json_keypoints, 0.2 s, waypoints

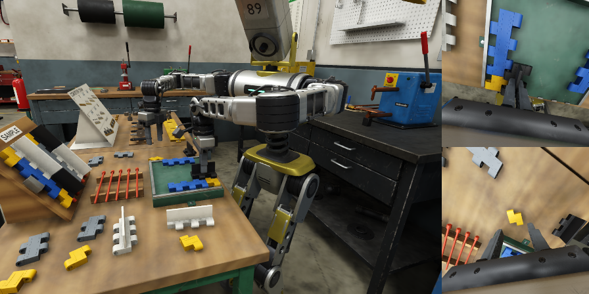R 331 -340 96, 0 0 -100, -95 -31 0, 51. L 318 -36 72, 0 0 -100, -41 -91 0, 4. Base. Camera 773 540 412, -64 -69 -34, -74 67 2
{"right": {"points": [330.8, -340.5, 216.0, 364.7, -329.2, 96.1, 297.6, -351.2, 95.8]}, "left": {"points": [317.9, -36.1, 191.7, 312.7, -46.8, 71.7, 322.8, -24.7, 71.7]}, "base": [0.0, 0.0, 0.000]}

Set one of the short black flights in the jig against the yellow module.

{"right": {"points": [331.0, -340.3, 216.0, 364.9, -329.0, 96.1, 297.8, -351.0, 95.9]}, "left": {"points": [318.5, -37.3, 187.8, 314.3, -46.1, 67.8, 322.6, -27.9, 67.8]}, "base": [-0.1, 0.0, 0.000]}
